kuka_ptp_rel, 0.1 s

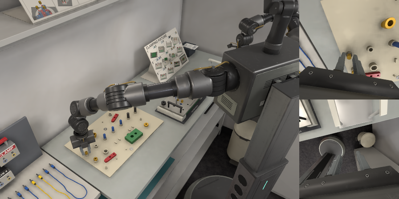R joints 108 37 -116 127 -70 3 -33, 428 -252 200, 0 0 -100, 50 -87 0, 44. L joints 78 76 -124 51 -50 24 -106, 319 786 38, 0 0 -100, 0 -100 0, 23. Torso joints 855. Base. Camera -552 832 1043, 70 -33 -63, -43 -90 0

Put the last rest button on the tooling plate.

R: PTP_REL {A1 -0.02, A2 -0.06, A3 0.00, A4 -0.12, A5 0.00, A6 0.04, A7 -0.05}
L: PTP_REL {A1 -0.20, A2 -0.19, A3 -0.06, A4 -0.32, A5 0.14, A6 0.25, A7 0.03}
